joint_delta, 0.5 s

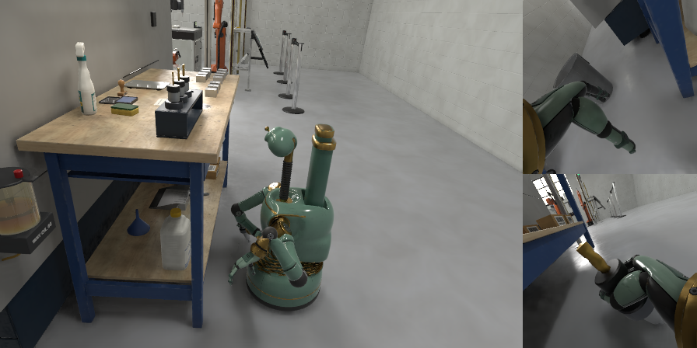R joints 66 -8 -12 106 62 76 116, 264 -365 124, 80 -39 -45, -44 -90 0, 0, tips 13 31 101, 18 44 101, 4 41 102. L joints 132 114 105 128 83 114 -146, 225 410 429, 0 0 -100, -87 -50 0, 81, tips 13 10 103, 18 -89 104, 3 -89 105. Torso joints 41. Camera 232 1368 1334, -4 -90 -44, -100 1 8

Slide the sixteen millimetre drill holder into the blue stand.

R409532436458465602614500t505521491i498489495m500496498 L500501499501499499499500
